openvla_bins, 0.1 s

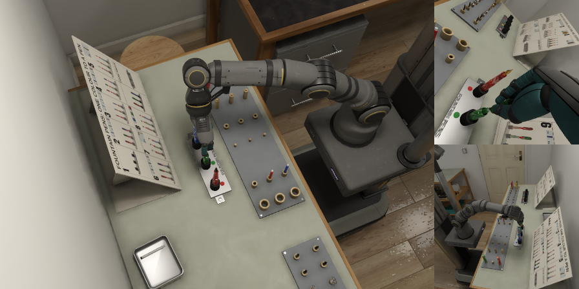R -29 3 1278, -3 43 90, 14 90 -42, 2, tips 13 31 104, 18 44 105, 4 49 106. Base. Camera 2148, 3 -43 -90

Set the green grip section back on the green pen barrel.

129 128 128 128 128 128 0 128 128 128 128 128 128 128 128 128 128 128 128
